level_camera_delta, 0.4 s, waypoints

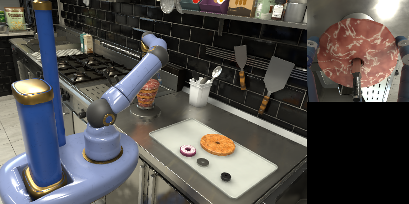R -16 479 1333, 0 100 0, -99 0 -12, 142, tips 0 -83 146, 72 40 146, -70 40 146. Base. Camera 673, 2 41 91, 100 -6 0

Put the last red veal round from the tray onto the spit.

R500502500500501500500t500499500i501500500m499500500 B500500500
